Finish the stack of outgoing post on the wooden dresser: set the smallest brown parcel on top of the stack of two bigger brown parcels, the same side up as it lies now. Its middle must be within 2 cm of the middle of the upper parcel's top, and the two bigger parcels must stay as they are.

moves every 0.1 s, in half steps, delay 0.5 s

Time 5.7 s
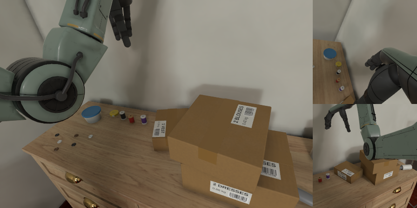C532 R468524387500600500467500594115t519487648i527625649m505626650r484626645e446527312

hold
Rt500498500i500503499m500501500
Rt500490496i500512494m500507496r500503498
Rt499481490i500521488m500515491r500512493
Rt502475483i500525480m500523483r500522485
Rt501479483i500521482m500522482r500524482
Ri500511487r500514488
Rt498495494i500505493m500507493r500507493
Rt499498497r500505495
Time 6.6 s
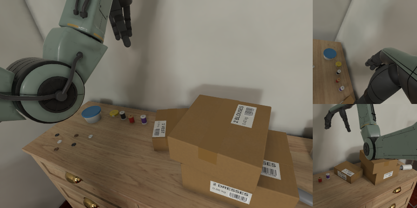C532 R468524387500600500467500594115t519484646i527629648m505628649r484627645e446527312

Rt500500499i500499501m500500501r500501499
R500504500503502501500t500504503i500494506m500496505r500495505
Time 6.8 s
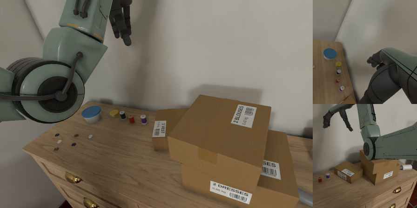C532 R468524387500600500467500594115t519468638i527644640m505640641r484638638e446527312

R502508499504506500500t500507507i500491509m500492508r500490509
R504518500509514500500t500510509i500494505m500492506r500495505
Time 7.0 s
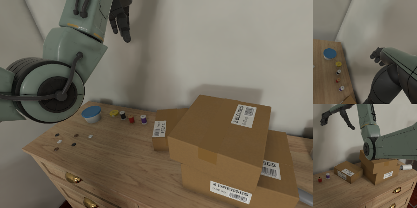C532 R468524387500600500467500594115t520458628i527654629m505653630r484652627e446527312

R507528501514520501500t500509508i500494505m500494505r500495504
R510534501518524504500t500504504i500495504m500495504r500497503
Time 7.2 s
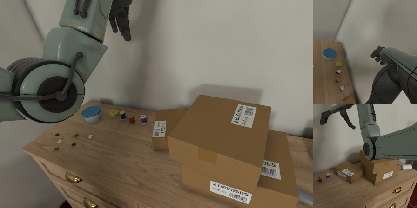C532 R468524387500600500467500594115t519457626i527655626m505655627r484654625e446527312

R513538502521528504500t500502501
R513540502521530504500t500501500
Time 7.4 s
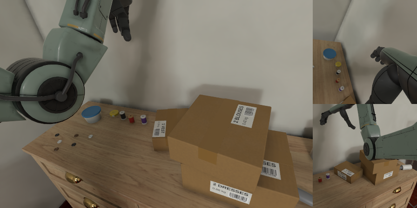C532 R468524387500600501468499595115t519457626i527653629m505654629r484653625e446528311

R513542502519530505500
R512542505517530506500t500499499i500498500m500499500
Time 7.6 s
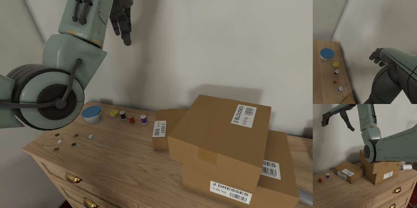C532 R469526387500600504473496596115t519463632i527647634m505648634r484647631e445531310

R513544506516530507500t500504502i500495502m500497501
R515544505515530510500t500499500i500501499m500500501
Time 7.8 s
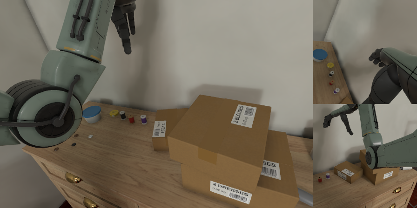C532 R470530388500599511482490598115t519468636i527645636m505645637r484645633e444537306

R516544505515530510500t500500501i500501500m500500501
R517544506512530509500t500505503i500497502m500498501
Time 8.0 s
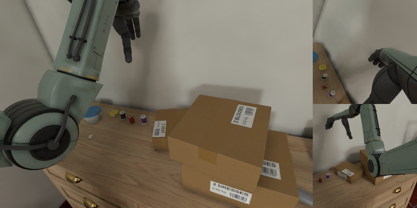C532 R471534388500598518493482598115t519468636i527643638m505643638r484644634e441544301

R516546507510530510500t500501500i500501500m500501499
R517546509511532512500t500499499m500501499
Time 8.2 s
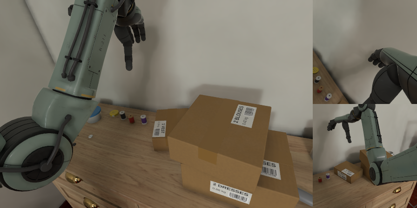C532 R473539389499597525505475597115t519468636i527642638m505643638r484644634e437550296

R517546509510532513500
R517546509505532513500
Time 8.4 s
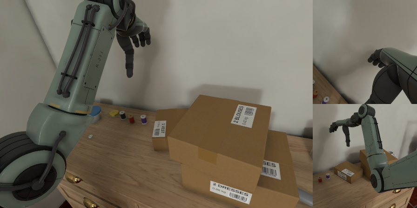C532 R474544390499595531518470594115t520471638i527639639m505642639r484644634e434555293

R519546510503532514500
R519548510503532514500
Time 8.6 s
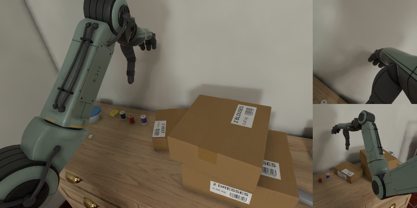C532 R476548391499594535530467589115t519470638i527640639m505642639r484644634e431558289

R519548510501534513500
R518546511501534513500
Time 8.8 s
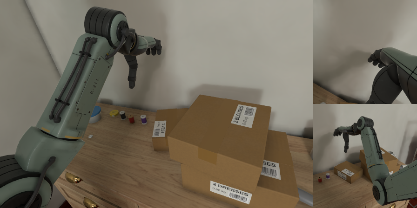C532 R478554392499592539542465584115t519471638i527641639m505643639r484644634e428561286

R518546511501532513500
R519546510499532514500
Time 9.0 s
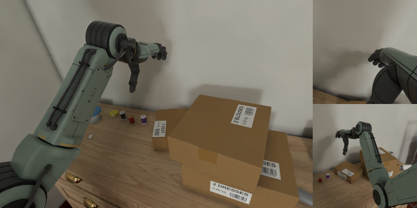C532 R480558393499591542554466577115t519469637i527642638m505643638r484644634e425563285

R519544510499532514500
R519546510499532514500
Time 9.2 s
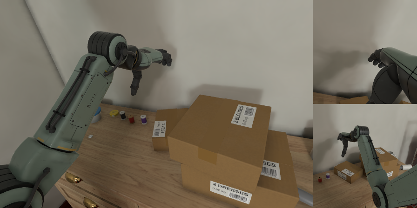C532 R483564394498590543565468569115t519469637i527642638m505643638r484644634e424564284

R520546507499532514500
R520546507499532514500
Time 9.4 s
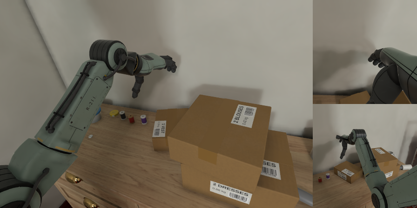C532 R485569396499590543575472560115t519469637i527642638m505643638r484644634e422564285

R520544507499532514500
R520544507499532514500
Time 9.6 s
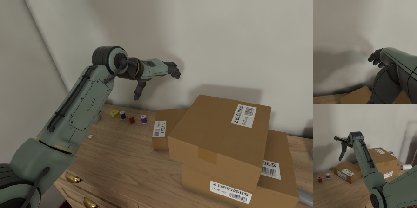C532 R487574397499590543583477550115t519469637i527642638m505643638r484644634e422564286

R519546505499532514500
R518542504498530513500
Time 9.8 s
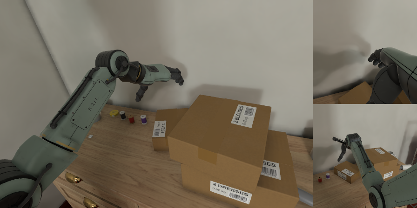C532 R489579398499590543590482539115t519469637i527642638m505643638r484644634e422563288

R516538500500528512500
R512530498500522509500
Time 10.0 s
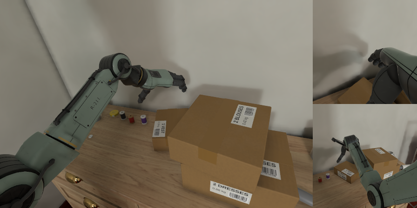C532 R491585398499590543595488528115t519469637i527642638m505643638r484644634e422561290

R508520498498514505500
R503510498499508503500
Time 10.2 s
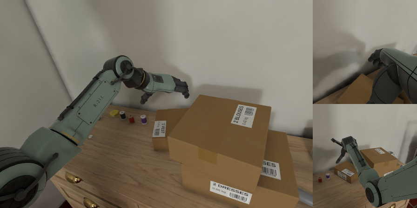C532 R494590399499590543599494516115t519469637i527642638m505643638r484644634e423559293

hold
hold
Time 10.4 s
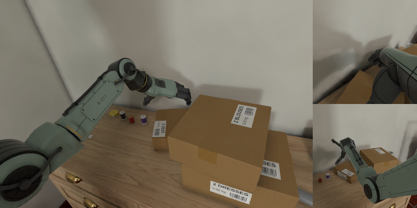C532 R496595400499590543600499504115t519469637i527642638m505643638r484644634e424557296

R502500499
R507510496
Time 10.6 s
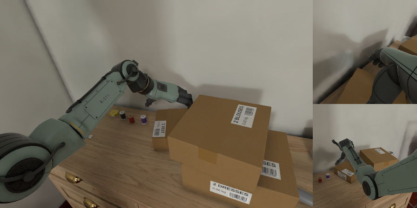C532 R497598399499590544600503495115t519469637i527642638m505643638r484644634e425555297

R510522494
R511536491
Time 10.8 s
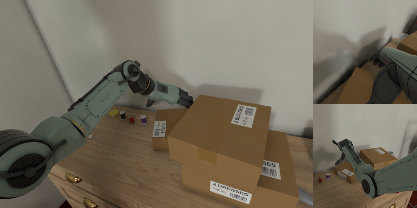C532 R498600399499590543600505492115t519469637i527642638m505643638r484644634e425555298

R510542490
R504538491
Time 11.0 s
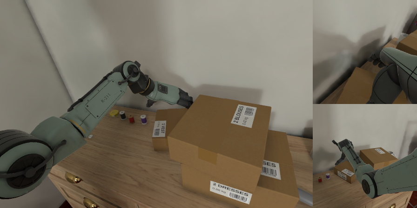C532 R498600399500590543600505491115t519469637i527642638m505643638r484644634e425555298

R498530492
R493524492
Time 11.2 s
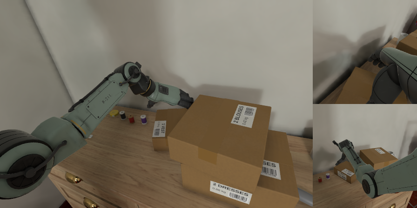C532 R499601399500590543600505492115t519469637i527642638m505643638r484644634e425555298

R492524493
R493524492
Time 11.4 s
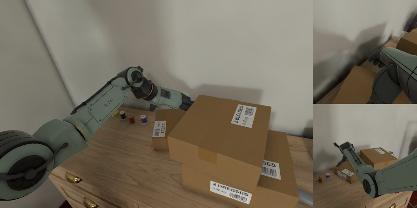C532 R500606398499590543600505492115t519469637i527642638m505643638r484644634e426555298

R496524493
R499522494
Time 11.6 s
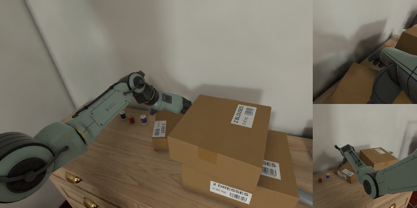C532 R500610397499590543600505492115t519469637i527642638m505643638r484644634e426555297

R499520494
hold
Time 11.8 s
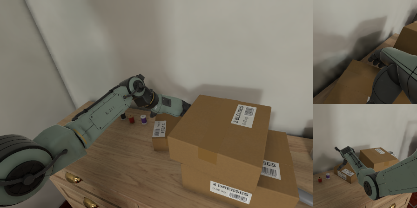C532 R500612396500590543600504492115t519469637i527642638m505643638r484644634e426556296

Rr500499500
R499502498
